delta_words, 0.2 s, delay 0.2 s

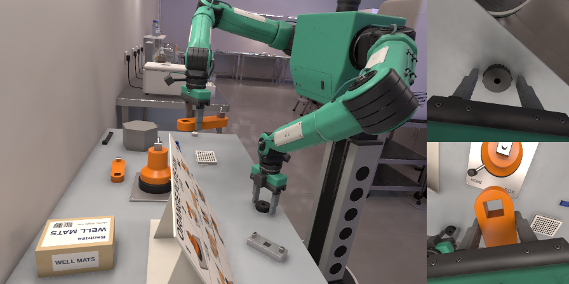R -41 287 967, 0 100 0, -56 0 83, 54. L 208 498 846, 0 100 1, 59 0 -81, 66. Base. Camera 515, 3 34 94, 100 -9 0

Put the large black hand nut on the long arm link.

R left 18 down 4 near 28 cw 41 close 10 L down 1 tipaway 0 B500500500
